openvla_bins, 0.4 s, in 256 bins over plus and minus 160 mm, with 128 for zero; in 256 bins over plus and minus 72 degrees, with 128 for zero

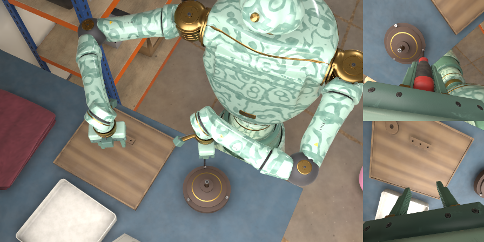R -225 76 1481, 4 44 90, 100 -7 -1, 58. L 77 95 1451, 4 44 90, -6 -90 44, 29. Base. Camera 1545, -4 -44 -90

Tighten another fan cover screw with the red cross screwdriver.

128 128 128 128 128 128 134 128 127 128 125 89 48 43 128 128 128
